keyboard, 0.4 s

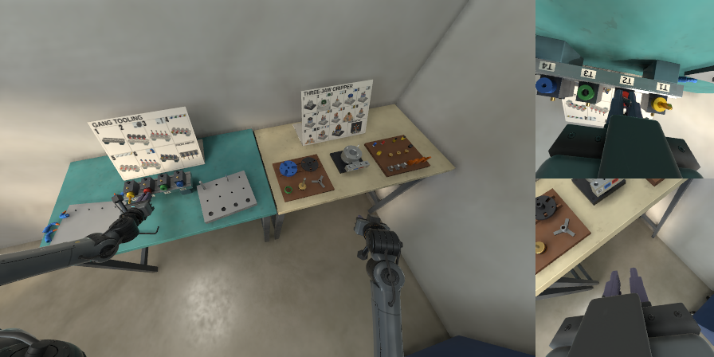R 380 692 216, 26 79 56, 95 -11 -29, 20. L -540 727 335, -22 50 84, -97 0 -25, 10. Base. Head 15 60. Camera 1676, 0 86 51, 100 0 0

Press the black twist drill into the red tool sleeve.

L> r2 s1 z19
